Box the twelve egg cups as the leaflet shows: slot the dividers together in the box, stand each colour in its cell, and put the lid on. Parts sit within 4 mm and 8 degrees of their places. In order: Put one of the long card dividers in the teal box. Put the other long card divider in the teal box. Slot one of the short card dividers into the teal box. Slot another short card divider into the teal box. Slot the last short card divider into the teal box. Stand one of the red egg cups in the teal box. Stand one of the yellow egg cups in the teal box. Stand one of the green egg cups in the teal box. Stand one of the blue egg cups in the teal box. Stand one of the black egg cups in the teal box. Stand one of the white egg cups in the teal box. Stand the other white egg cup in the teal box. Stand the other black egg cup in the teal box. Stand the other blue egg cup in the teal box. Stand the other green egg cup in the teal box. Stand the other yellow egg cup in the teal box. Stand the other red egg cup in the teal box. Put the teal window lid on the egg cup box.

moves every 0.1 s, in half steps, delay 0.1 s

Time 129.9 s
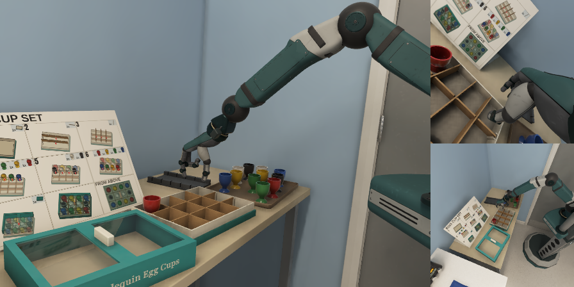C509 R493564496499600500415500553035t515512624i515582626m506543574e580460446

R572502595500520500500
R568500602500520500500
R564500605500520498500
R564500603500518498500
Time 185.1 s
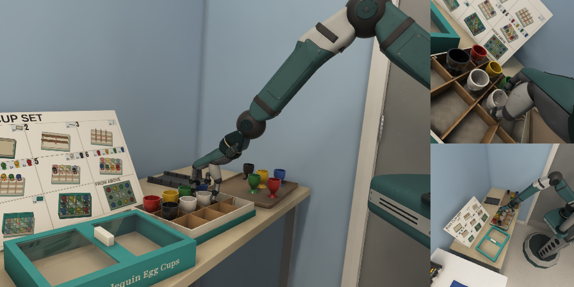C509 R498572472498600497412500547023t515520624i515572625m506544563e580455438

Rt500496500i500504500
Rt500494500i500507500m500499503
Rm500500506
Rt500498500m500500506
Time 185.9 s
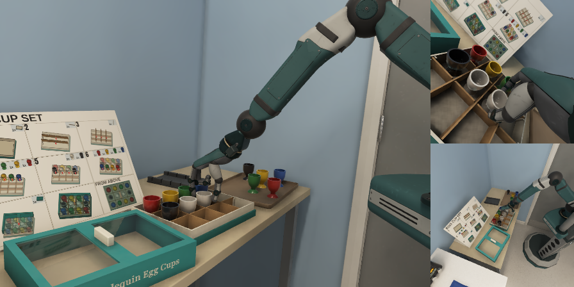C509 R498571472498600497412500547032t515514624i515579625m506544572e581454438

R507458513
R514464534502502500500
R524478560504506499500
R532492581505508497500
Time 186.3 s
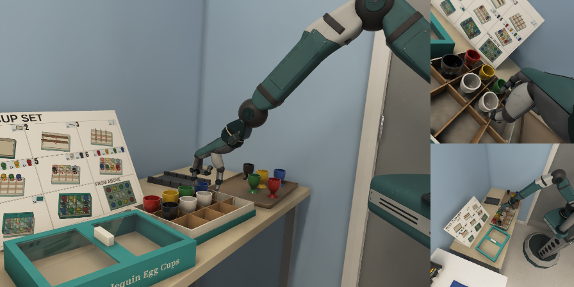C509 R500564476498600498412500548032t515514624i515579625m506544574e584451438

R539500594507508496500
R543502599507508496500
R543502599507508496500
R541504600507508496500
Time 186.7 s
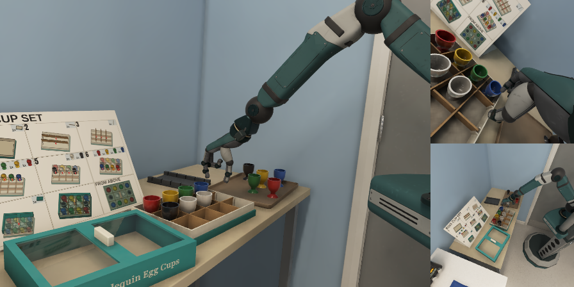C509 R508564497501600503416499554032t515514624i515579625m506544574e588453447

R539504600507508496500
R539502600507506496500
R539500602507506496500
R539500602507506496500
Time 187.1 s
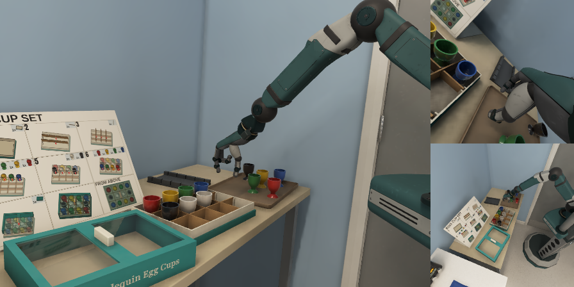C509 R516564518504600508419499558032t515514624i515579625m506544574e590457456

R541502602507506494500
R541502600507506494500
R543498599507506496500
R543496599507504496500
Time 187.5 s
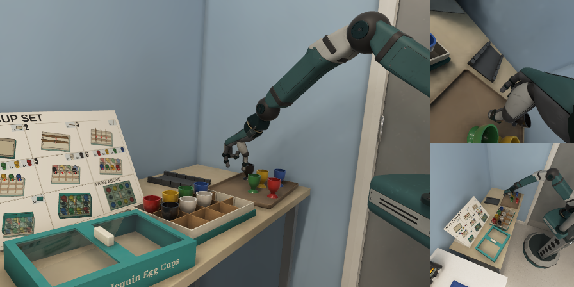C509 R524565540509599512421499562032t515514624i515579625m506544574e593463465

R539496600507504494500
R538498598507504494500
R537498594507504494500
R534498579505502495500
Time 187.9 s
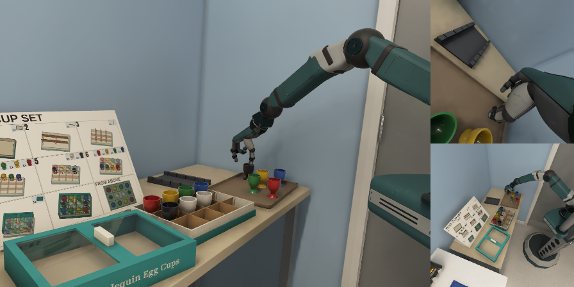C509 R531564558512598516423500564032t515514624i515579625m506544574e595470471

R527500556
R518500533504502499500
R509500512502500500500
hold
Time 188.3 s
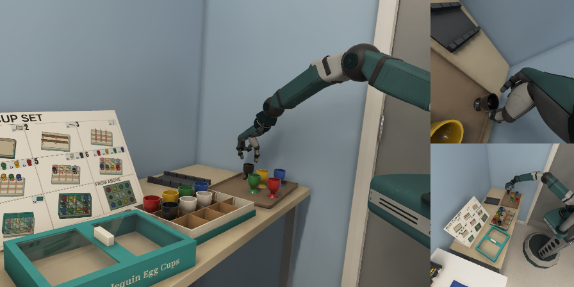C509 R537564572515597518424500565032t515514624i515579625m506544574e596477477

hold
R500508502t500498500i500502500
R498516502
R497530505
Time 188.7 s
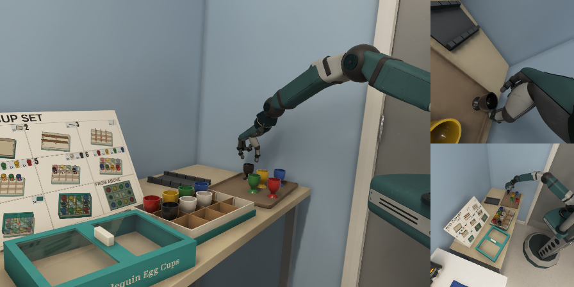C509 R537565572516597518424500565033t515514624i515580625m506544574e596478478

R497538505
R499530504
R502518502
R502508500
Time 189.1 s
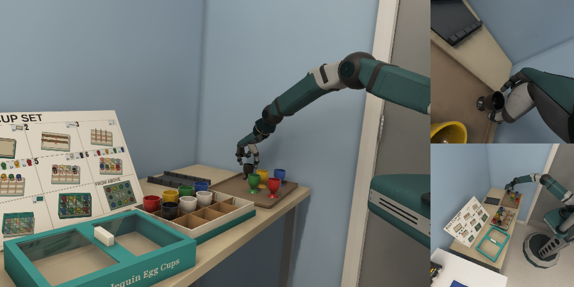C509 R537571573516597518424500565035t515513624i515581625m506544574e595482479

hold
hold
hold
Rt500505500i500495500
hold
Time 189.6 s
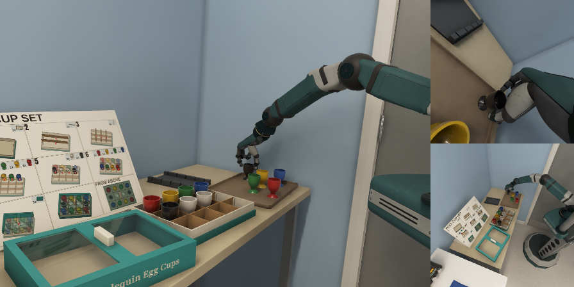C509 R537572573516597518424500565035t515513624i515581625m506544574e595483479

Rt500505500i500495500
Rt500504500i500495500
Rt500504500i500495500
Rt500504500i500495500
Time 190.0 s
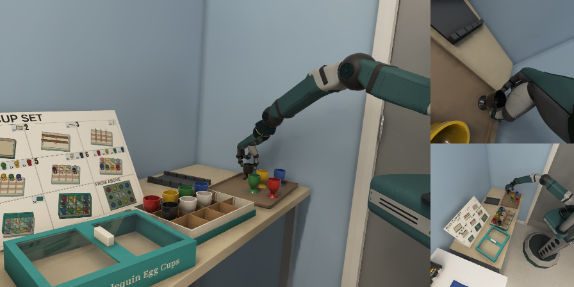C509 R537572573516597518424500565026t515518624i515574625m506544574e595483479

Rt499500500i500499500
Rt500505499i500495499
Rt501510498i501490498m500500497
Rt501513497i501487497
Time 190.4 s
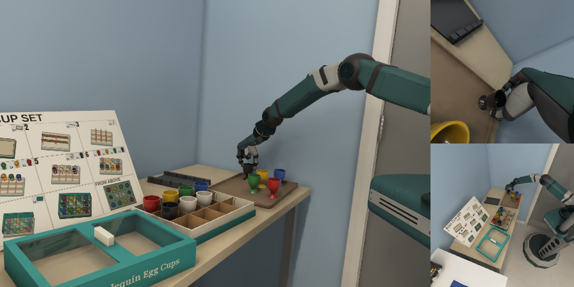C509 R537572573516597518424500565025t515519625i515573625m506544574e595483479

R500496500t501512498m500500497
R500486500t501513498i502487498m500500497
R500472500m500500497
R502450502m500500497
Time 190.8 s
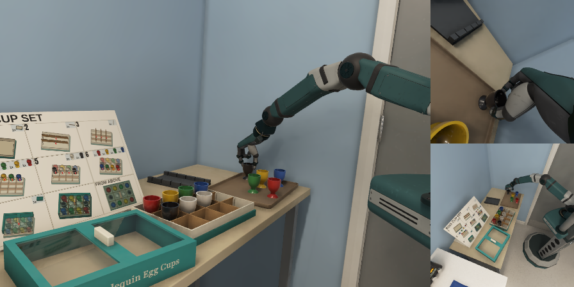C509 R537570573516597518424500565022t515520624i516572625m506544570e596481479

R502434498i501487497m500500497
R496436480500498500500
R487448460500494500500m500500497
R476468429500492500500
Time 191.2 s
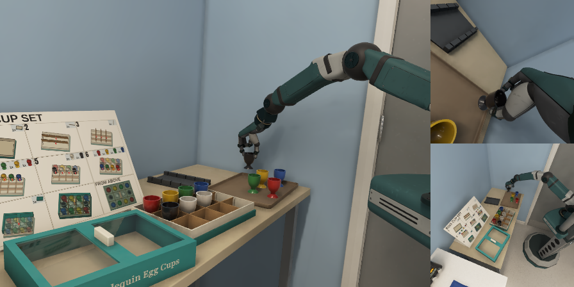C509 R537559571515597519423500564022t515520624i516571625m506544566e597475476

R469486408500488500500
R467494397500486500500m500501498
R464498395498486498500
R462498396498484498500
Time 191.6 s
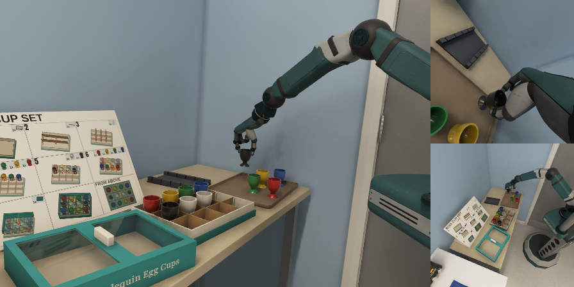C509 R530555550513597521418499557023t515520624i516571625m506545564e596460464

R461498398500484500500
R462500394500484500500
R463504389498482498500
R463506389498482498500
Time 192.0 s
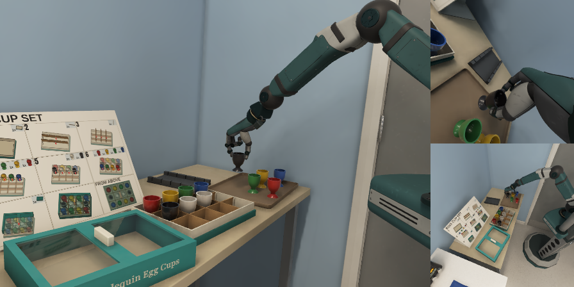C509 R523555531511597522412499548023t515520624i516571625m506545563e595454456

R462504392498482500500
R462500392498482500500
R464498391500480500500
R464498395500480500500
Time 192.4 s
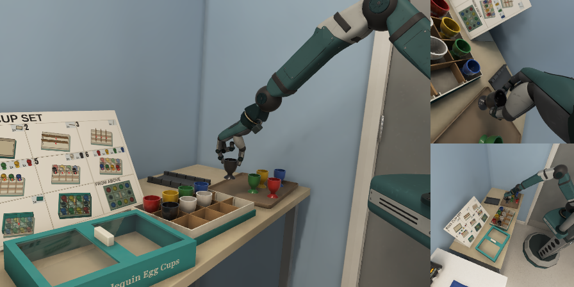C509 R514555506508597523406500533023t515520624i516571625m506545563e593448444

R466500403498482500500
R473498426498488500500
R483498451498492500500
R492498475
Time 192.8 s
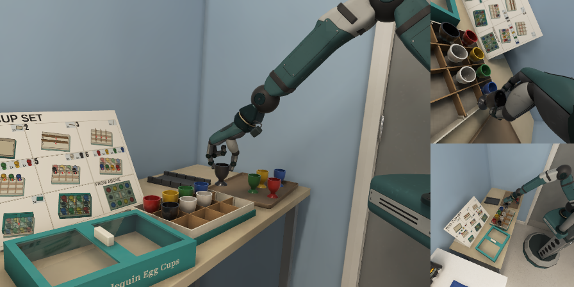C509 R509555489505597524403500523023t515520624i516571625m506545563e592446439

R496500491
R497500497
hold
hold
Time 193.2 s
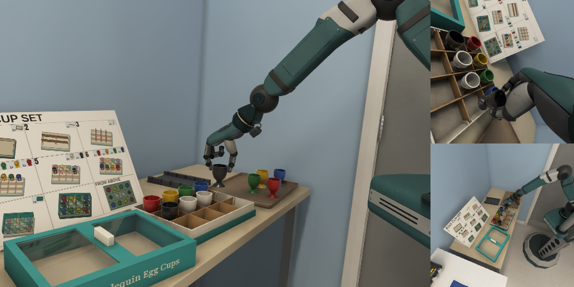C509 R508555486505597523402500521023t515520624i516571625m506545563e592445438

hold
R500508500
R500520500
R500538498
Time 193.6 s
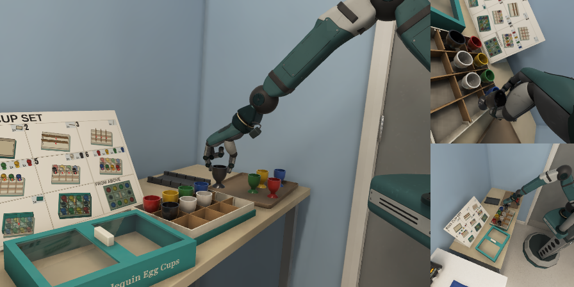C509 R508556486505597523402500522023t515520624i516571625m506545563e591446438

R500552498500498500500
R500556500
R498550502
R500536500
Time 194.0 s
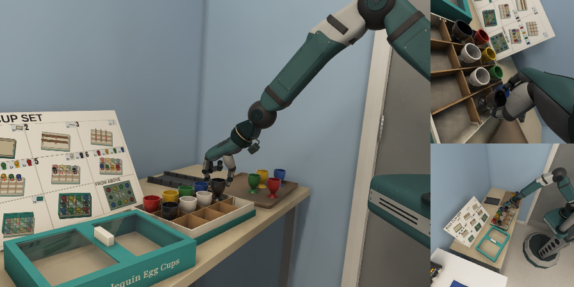C509 R507567486505597524402500521023t515520624i516571625m506545563e587450440

R500524498
R502514498
R502508500500500500500
Rt502513497
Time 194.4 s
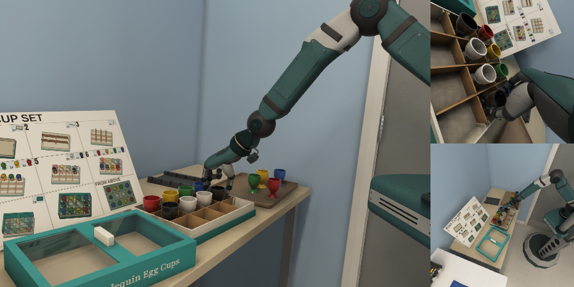C509 R507572486505597524402500521023t515520624i516571625m506545563e584454442

hold
hold
Rt501507499i500494499
Rt499500500i500500501
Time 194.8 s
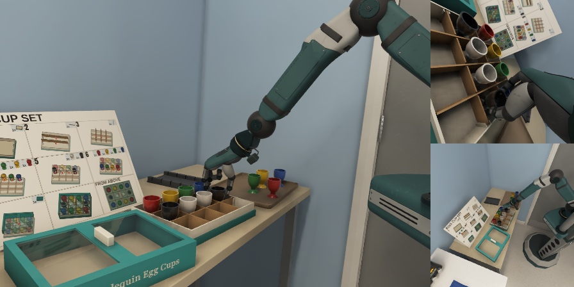C509 R507572486505597524402500521023t516520624i516571625m506545563e584454442

Rt499498500i500502500
Rt499496500i500504500
Rt500492500i500509499m500499503
Rm500499507
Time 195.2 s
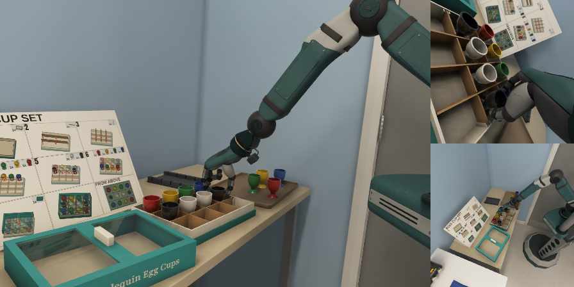C509 R507572486505597524402500521028t515517624i515575626m506545563e584454442

Rt500496500i500505500m500498507
Rm500500507
R500494500m500500505
R502482500t500501500
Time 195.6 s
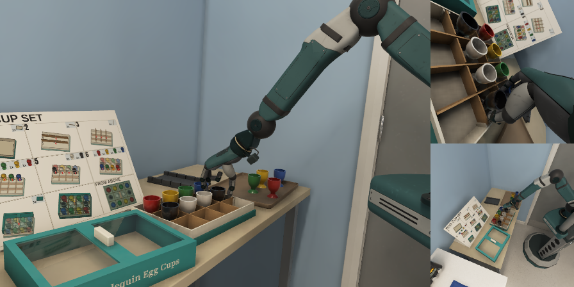C509 R507572486505597524402500521036t515512624i515581626m506543572e584453442

R508468507500502500500
R515458519498508500500m500500501
R529464539496514501500
R546484561495522503500
